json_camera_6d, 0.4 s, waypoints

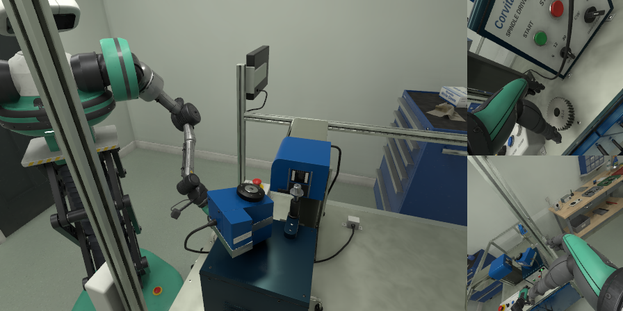R -403 -85 398, 75 15 64, 51 48 -71, 96, tips 15 -12 123, 21 106 124, 4 106 125, -13 107 122, -28 104 102. L -29 271 920, 22 75 63, -83 -20 53, 96, tips 15 12 123, 21 -106 124, 4 -106 125, -13 -107 122, -28 -104 102. Camera 1491, -2 -87 -50
{"right": {"position": [-0.403, -0.085, 0.398], "rotation": [0.418, -0.862, -0.287, 0.506, 0.484, -0.714], "gripper": 0.096, "thumb": [0.015, -0.012, 0.123], "index": [0.021, 0.106, 0.124], "middle": [0.004, 0.106, 0.125], "ring": [-0.013, 0.107, 0.122], "little": [-0.028, 0.104, 0.102]}, "left": {"position": [-0.029, 0.271, 0.920], "rotation": [-0.519, 0.635, -0.573, -0.826, -0.198, 0.528], "gripper": 0.096, "thumb": [0.015, 0.012, 0.123], "index": [0.021, -0.106, 0.124], "middle": [0.004, -0.106, 0.125], "ring": [-0.013, -0.107, 0.122], "little": [-0.028, -0.104, 0.102]}}

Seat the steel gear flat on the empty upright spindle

{"right": {"position": [-0.403, -0.085, 0.398], "rotation": [0.418, -0.862, -0.287, 0.506, 0.484, -0.714], "gripper": 0.096, "thumb": [0.015, -0.012, 0.123], "index": [0.021, 0.106, 0.124], "middle": [0.004, 0.106, 0.125], "ring": [-0.013, 0.107, 0.122], "little": [-0.028, 0.104, 0.102]}, "left": {"position": [-0.028, 0.300, 0.937], "rotation": [-0.518, 0.635, -0.573, -0.826, -0.198, 0.528], "gripper": 0.096, "thumb": [0.015, 0.012, 0.123], "index": [0.021, -0.106, 0.124], "middle": [0.004, -0.106, 0.125], "ring": [-0.013, -0.107, 0.122], "little": [-0.028, -0.104, 0.102]}}
